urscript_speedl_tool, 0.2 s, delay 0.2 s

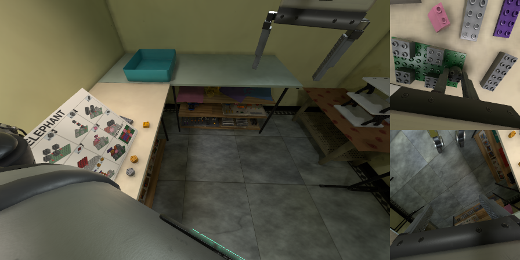R 193 126 278, 0 100 0, -91 0 42, 110. L -626 536 254, 0 100 0, 0 0 100, 30. Base. Head 25 50. Camera 1345, 0 77 64, 100 0 0

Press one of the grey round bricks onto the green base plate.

speedl(in_tool([0.000, 0.000, 0.000, 0.00, 0.00, 0.00]), a=5) # right
rq_move(0) # right
speedl(in_tool([0.001, 0.001, 0.031, 0.00, 0.00, 0.00]), a=5) # left
rq_move(209) # left
set_base([0.000, 0.000, 0.00])
set_head([0.00, 0.00])
